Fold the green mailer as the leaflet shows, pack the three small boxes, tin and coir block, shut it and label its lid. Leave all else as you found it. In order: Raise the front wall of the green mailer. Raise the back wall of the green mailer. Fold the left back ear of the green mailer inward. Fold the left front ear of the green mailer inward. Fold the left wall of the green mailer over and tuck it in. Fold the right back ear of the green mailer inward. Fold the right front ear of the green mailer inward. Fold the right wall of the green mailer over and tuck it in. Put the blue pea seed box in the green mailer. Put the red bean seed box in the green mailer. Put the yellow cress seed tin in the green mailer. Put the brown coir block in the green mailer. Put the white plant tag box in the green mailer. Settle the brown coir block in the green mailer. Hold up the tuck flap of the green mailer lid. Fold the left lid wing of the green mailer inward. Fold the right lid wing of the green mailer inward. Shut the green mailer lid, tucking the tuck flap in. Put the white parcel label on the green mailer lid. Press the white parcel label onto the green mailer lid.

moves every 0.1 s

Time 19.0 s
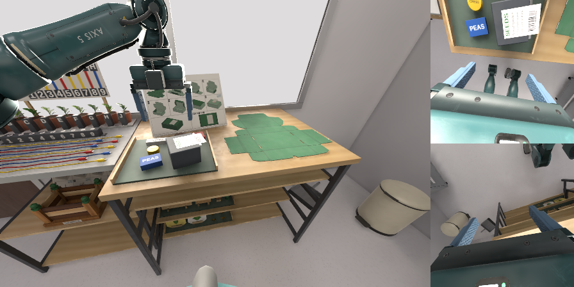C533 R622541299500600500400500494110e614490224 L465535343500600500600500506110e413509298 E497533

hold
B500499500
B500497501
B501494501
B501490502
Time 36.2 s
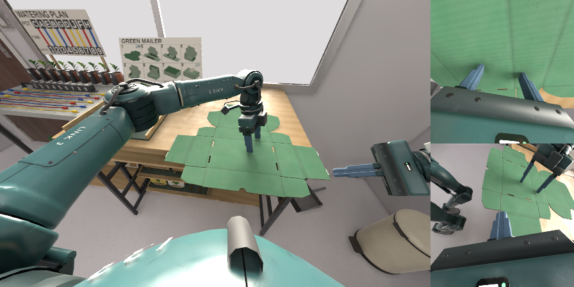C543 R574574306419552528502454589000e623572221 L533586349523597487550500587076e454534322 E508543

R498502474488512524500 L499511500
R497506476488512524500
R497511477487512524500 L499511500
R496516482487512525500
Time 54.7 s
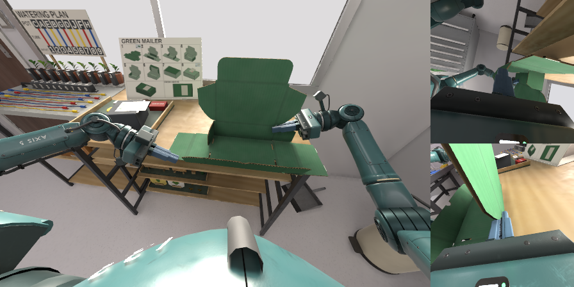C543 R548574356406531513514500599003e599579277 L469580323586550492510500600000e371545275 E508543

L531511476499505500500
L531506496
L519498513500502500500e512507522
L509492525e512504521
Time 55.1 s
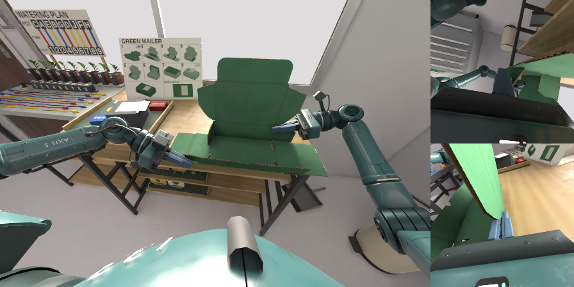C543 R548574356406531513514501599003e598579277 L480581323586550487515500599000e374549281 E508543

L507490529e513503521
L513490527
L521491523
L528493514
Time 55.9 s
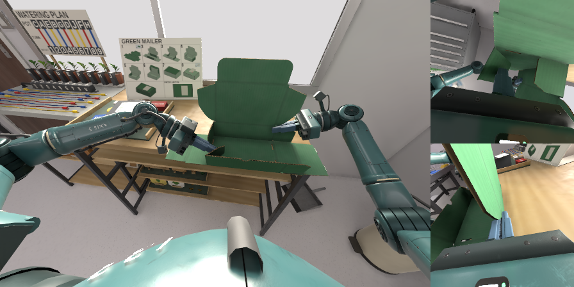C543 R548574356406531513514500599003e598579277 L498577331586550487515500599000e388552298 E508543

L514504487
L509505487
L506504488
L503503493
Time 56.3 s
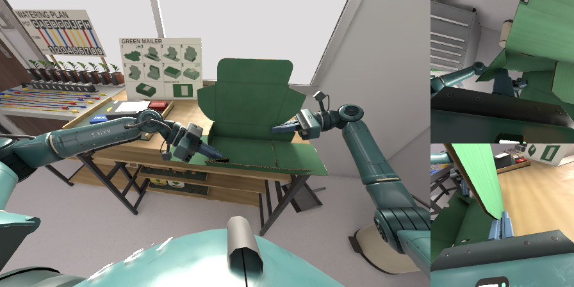C543 R548574356406531513514500599003e598579277 L502578326586550487514500599000e388553299 E508543

L499501501
L486496515
L473492526
L465494520
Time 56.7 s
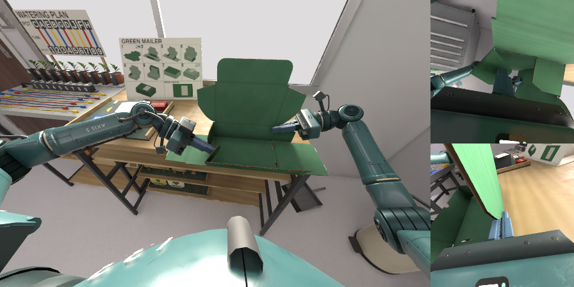C543 R547574356406531513514500599003e598579277 L494576333586550488514500599000e387552297 E508543

L463498507e482492482
L467501498
L472501494
L474502492
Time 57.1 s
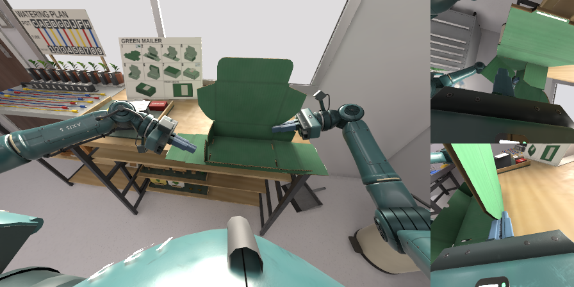C543 R548574356406531513514500599003e598579277 L480576332586550488514500599000e379549289 E508543

L473502493500500500515
L473502493
L474501492500500500533
L474502492
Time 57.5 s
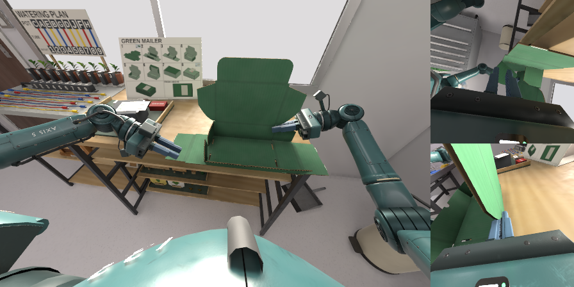C543 R548574356406531513514500599003e598579277 L468577328586550488514500599020e373546279 E508543

L474502492499500500535
L474502492
L474502493500500500535
L474504493
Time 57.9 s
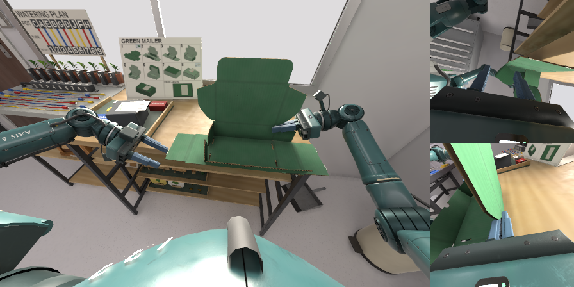C543 R548574356406531513514500599003e598579277 L457578325586550488514500599056e369542271 E508543

L475506493500501500535
L479513493
L483519494500500500535
L490524496
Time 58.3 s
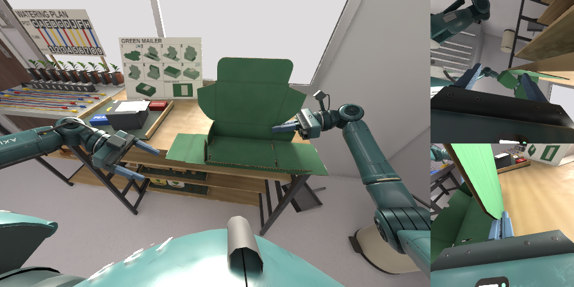C543 R548574356406531513514500599003e598579277 L448584322586550488514500599092e367539265 E508543

L497525498500500500522
L502519499
L502512499
hold
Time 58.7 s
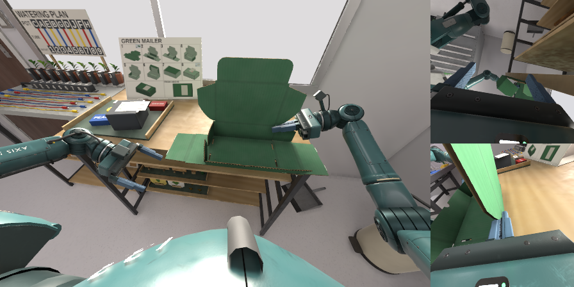C543 R548574356406531513514500599003e598579277 L449591321586550488514500599110e367541265 E508543

hold
L500500501
hold
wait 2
L514500497
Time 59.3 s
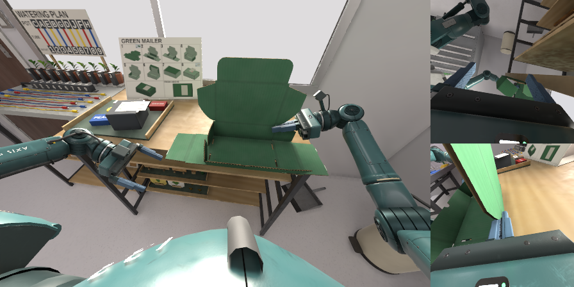C543 R548574356406531513514500599003e598579277 L449591321586550488514500599110e367541266 E508543

L528498493499499500500
L529492493
L522484496
L518476499503500499500
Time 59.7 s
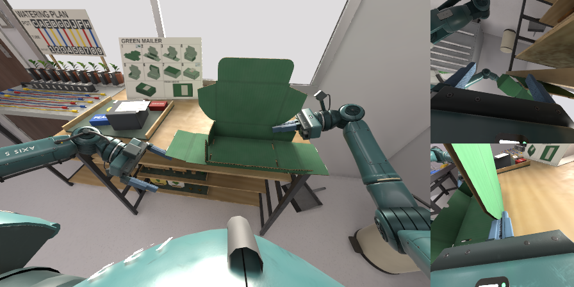C543 R548574356406531513514500599003e599579277 L460586319586550489513500599109e368542268 E508543

L519470502506501498500
L522469507509501497500
L527470511513502497500
L531474512515502498500e506504518
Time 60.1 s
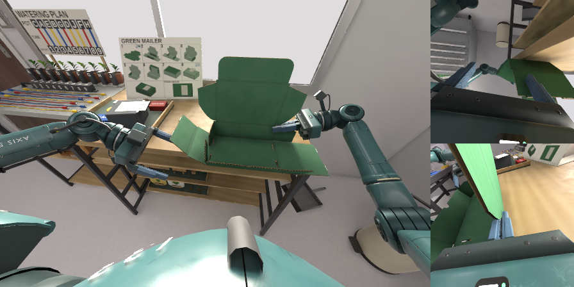C543 R548574356406530513514501599003e599579277 L469573322587548497513484598110e369542270 E508543

L531477511515501498500e508503520
L534483508512501498500
L536489506510501498500
L534495505511500497500
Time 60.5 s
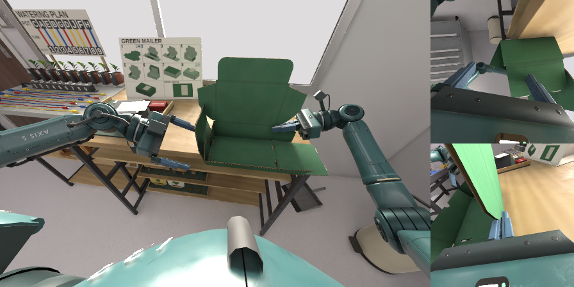C543 R548574356406531513514501599003e598579277 L484567326589546504513466593110e373545280 E508543

L531500503512500496500
L529501501511500498500
L527498500509500500491
L521497501506499501500
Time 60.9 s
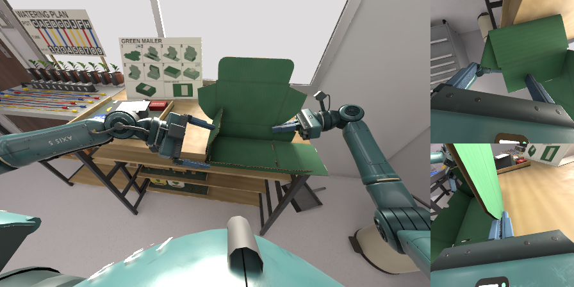C543 R548574356406530513514501599003e598579277 L496566327590543512512452587101e378548288 E508543

L515499503503499502483
L510500504501499502500
L508501505500499503483
L507502506500499504500
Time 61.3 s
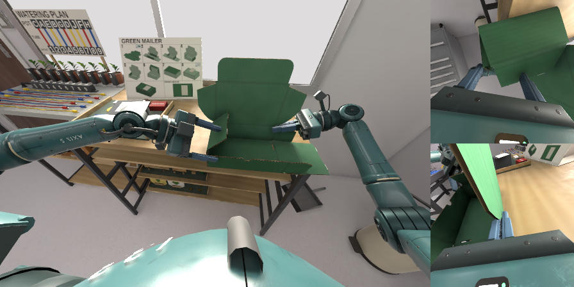C543 R548574356406531513513501599003e598579277 L500566328588546515511451586076e382547293 E508543

L507503505499498504487
L508505504497497506500
L508509503495497510494e512492516
L507513503492495513500
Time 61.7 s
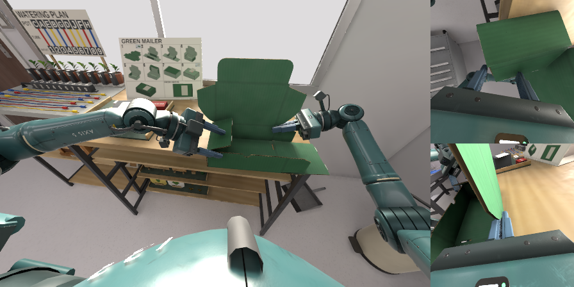C543 R548574356406531513514500599003e598579277 L503568330581556516513456589061e386545298 E508543

L505517501490494515500
L502519501490494515500
L499520501490495516503
L496519501491495517500
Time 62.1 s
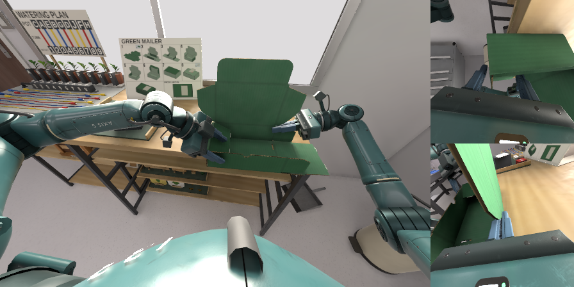C543 R548574356406531513514500599003e598579277 L504575330566574513513472595065e394542306 E508543

L494515501494495518515
L494511501496496517500
L496509502497497515517
L497508502498498513500
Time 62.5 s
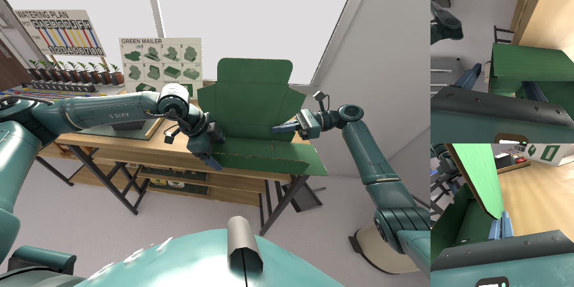C543 R547574356406531513514501599003e598579277 L502580330546588511513480597091e402538312 E508543

L497506501498498513514
L496506501497497514500
L496507501497497515507
L497507501497498517500
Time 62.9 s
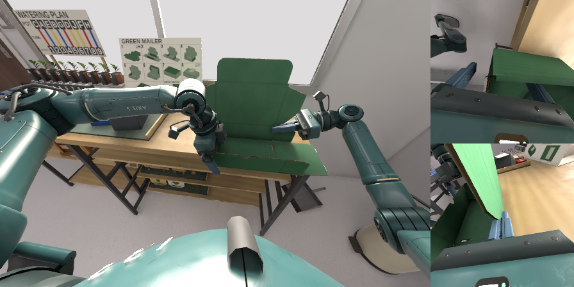C543 R547574356406531513514501599003e598579277 L501582331526596509513487598107e411534316 E508543

L497507501497498517500
L498504501498498510500
hold
L499500501
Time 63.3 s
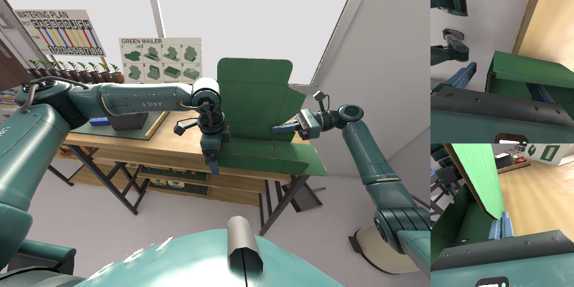C543 R547574356406531513514501599003e598579277 L500584331513599507513491599107e418532319 E508543

hold
L499500501499500502500
L495502503496500508500e511494503
L490503505493501512500e516493504
L488502505495510510500e509495502
